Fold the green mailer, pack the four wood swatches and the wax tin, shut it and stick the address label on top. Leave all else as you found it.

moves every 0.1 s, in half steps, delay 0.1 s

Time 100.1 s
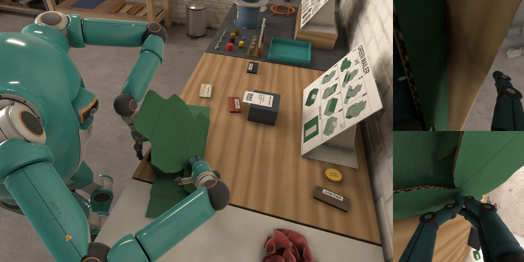C544 R500671389478553582486415551000t500500642i512501645m488499645e450642300 L467687413536593495408536513126t500575645i512426646m488426646e462609485

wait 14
Li500503501
hold
hold
hold
hold
hold
hold
hold
hold
hold
hold
hold
hold
Lm500503500
hold
hold
Li500503501m500502501
hold
hold
hold
hold
hold
Lm500502502
hold
hold
Li500504502
Lm500503501
hold
hold
hold
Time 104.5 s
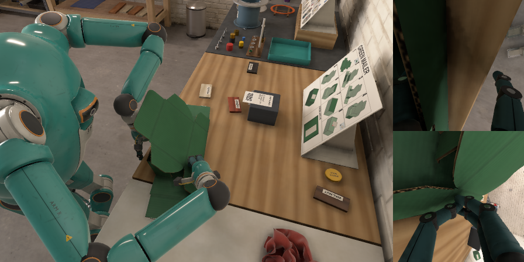C544 R500671389478553582486415551000t500500642i512501645m488499645e450642300 L467687413536593495408536513126t500575645i512426647m488426647e462609485

hold
hold
hold
hold
hold
Li500503501m500503500
hold
hold
hold
hold
hold
Lm500503502
hold
Lm500503502
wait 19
Li500504502m500504501
hold
hold
hold
hold
hold
Li500503501
Lm500503502
hold
hold
hold
hold
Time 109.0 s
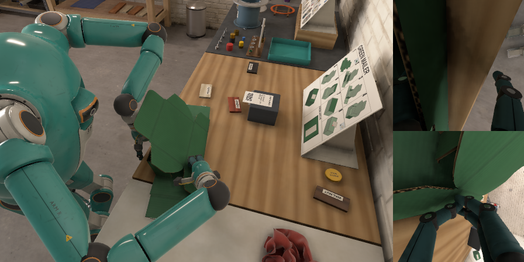C544 R500671389478553582486415551000t500500642i512501645m488499645e450642300 L467687413536593495408536513126t500575645i512426647m488426647e462609485

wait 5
Lm500503501
hold
R502502500
R510500499504498504500
R520496497508496507500
R524492496508496507500
R524490496506496506500 L500506502502500506500m500504501
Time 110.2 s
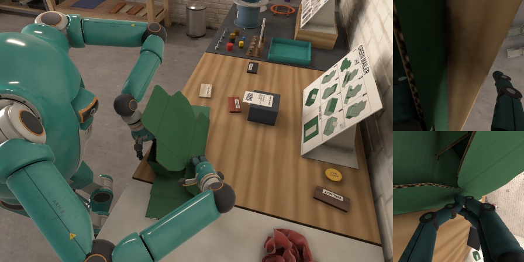C544 R502670388475549583488413548000t500500642i512500645m488499645e452642302 L467687413536593495408536513126t500575645i512426647m488426647e462609485

R524494498502496506500i500486492 L500506502501500508500
R526496502500496506500 L502506502501498510500
R526498502498496506500m500487492 L502506502501498512500i500504501m500504501
R524498498498496506500t500515490 L502506504501500512500
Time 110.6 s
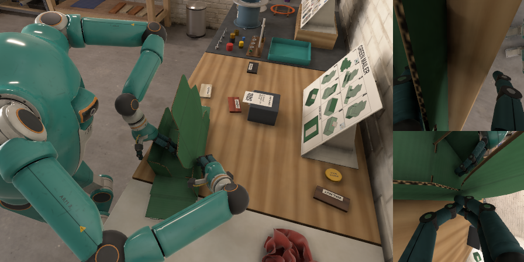C544 R507669388470547583490412546000t500500642i512500645m488499645e457642306 L467687413533594496407534513126t500575645i512425646m488425646e462609485

R524502498497496508500i500486492m500486492 L502508504503500512500
R524506498495496510500t500516489i500485491m500486492 L500508504503500512500
R526508498495498510500t500517489i500484491m500485492 L502508504501500512500i500505502m500505502
R526508498495498510500m500485491 L502508504501498514500
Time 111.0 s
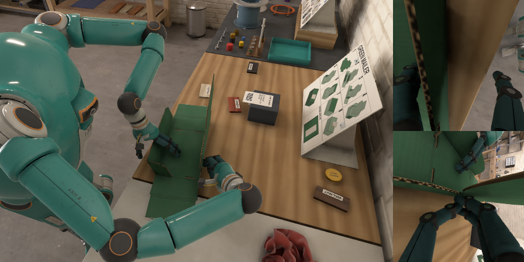C544 R512669387465547581494412548000t500500642i512500645m488499644e462640312 L467687413530595496406530514126t500575645i512425645m488425645e462608485

R524508498495498510500 L500510502503498514500i500506503m500506503
R524506498495498508500t500516490i500485492m500486492 L502512502503498512500
R524506498495498508500t500516489 L502512504i500507503
R520506497495498508500 L502514504501500510500m500507503
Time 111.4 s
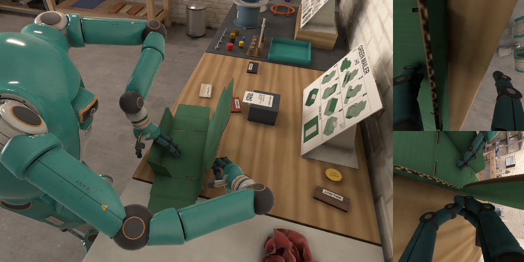C544 R517671387460546579499414550000t500500642i512500645m488499644e468638319 L467686413527596496405527514126t500575645i512424646m488424646e462607486

R512504499t500515490i500486492 L502514504i500507503m500508503
R504502498498500502500 Li500508503
R502502500t500516490
Ri500485492 Lm500508504
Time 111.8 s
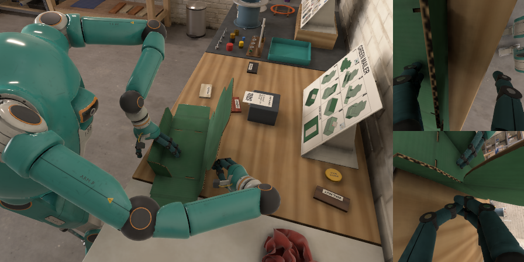C544 R519671386458547578502415552000t500500642i512500645m488499644e471636324 L467686413527596496405527514126t500575645i512425646m488425646e462607486

Li500508504
Rt500515490i500486492 Lm500509504
Rt500514491i500487492m500487493
Li500509503m500509503
Rt500515491i500486492 Lm500509503
Rt500516490m500486492 Lm500509503
hold
Rt500515490m500487492
Lm500509503
hold
Rt500516489i500485491m500486492 Li500509503
Rt500517489
Rm500485492
hold
Rm500486492
